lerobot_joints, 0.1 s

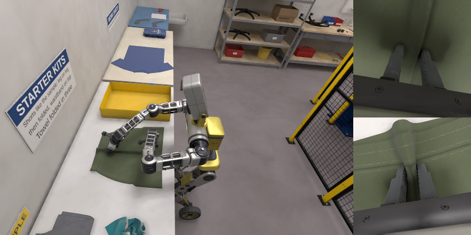R joints 84 -3 -103 42 -110 58 -123, 658 1 817, 50 -1 -86, -2 -100 0, 19. L joints 91 17 -105 111 -95 76 -86, 337 10 815, 1 0 -100, -2 -100 0, 27. Torso joints 340. Base. Camera 314 882 2010, -10 -72 -68, -99 4 11
{"right_j1.pos": 84.1, "right_j2.pos": -3.4, "right_j3.pos": -102.7, "right_j4.pos": 42.3, "right_j5.pos": -110.3, "right_j6.pos": 58.3, "right_j7.pos": -123.0, "right_grip.pos": 17, "left_j1.pos": 90.9, "left_j2.pos": 16.9, "left_j3.pos": -104.7, "left_j4.pos": 111.4, "left_j5.pos": -94.9, "left_j6.pos": 76.3, "left_j7.pos": -86.4, "left_grip.pos": 25, "t1.pos": 339.6, "forward.pos": 0.0, "left.pos": 0.0, "turn_left.pos": 0.0}

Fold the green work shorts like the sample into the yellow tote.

{"right_j1.pos": 83.6, "right_j2.pos": -3.7, "right_j3.pos": -102.7, "right_j4.pos": 41.6, "right_j5.pos": -110.2, "right_j6.pos": 57.9, "right_j7.pos": -123.3, "right_grip.pos": 17, "left_j1.pos": 90.6, "left_j2.pos": 16.9, "left_j3.pos": -104.9, "left_j4.pos": 111.0, "left_j5.pos": -94.7, "left_j6.pos": 76.2, "left_j7.pos": -86.8, "left_grip.pos": 24, "t1.pos": 339.1, "forward.pos": 0.0, "left.pos": 0.0, "turn_left.pos": 0.0}
